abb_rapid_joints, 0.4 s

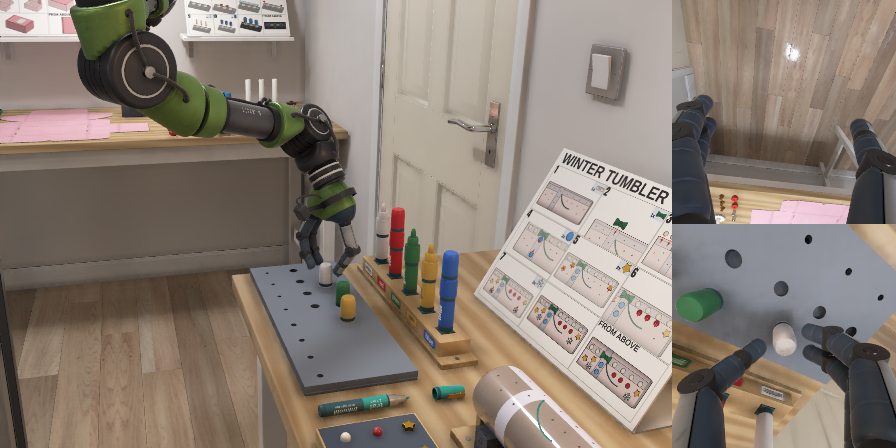R joints -24 7 68 -37 -72 -88, 477 -104 43, -4 7 -100, -53 85 8, 34, tips 0 -26 145, 12 25 147, -12 26 147. L joints 65 31 64 -38 -110 -74, 253 741 238, 0 0 -100, -100 0 0, 126, tips 0 75 145, 12 -74 147, -12 -74 147. Torso joints 841. Base. Camera 72 -1178 519, 34 88 -33, 93 -36 2
T_ROB_R: MoveAbsJ [-23.5,6.6,68.0,-36.9,-72.5,-87.6], vmax, fine, tool0;
T_ROB_R: g_MoveTo 33.9;
T_ROB_R: Set_thumb [0.0,-25.7,145.0];
T_ROB_R: Set_index [11.5,25.0,147.0];
T_ROB_R: Set_middle [-11.5,25.5,147.0];
T_ROB_L: MoveAbsJ [65.0,31.5,64.1,-38.4,-110.2,-73.9], vmax, fine, tool0;
T_ROB_L: g_MoveTo 126.1;
T_ROB_L: Set_thumb [0.0,75.2,145.4];
T_ROB_L: Set_index [11.5,-74.1,146.5];
T_ROB_L: Set_middle [-11.5,-74.1,146.5];
Set_torso [841.5];
Set_base [0.0,0.0,0.0];

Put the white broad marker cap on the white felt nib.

T_ROB_R: MoveAbsJ [-23.4,7.1,66.3,-37.1,-71.5,-86.9], vmax, fine, tool0;
T_ROB_R: g_MoveTo 28.0;
T_ROB_R: Set_thumb [0.0,-23.3,145.5];
T_ROB_R: Set_index [11.5,22.5,146.5];
T_ROB_R: Set_middle [-11.5,21.8,146.5];
Set_base [0.2,0.1,0.0];
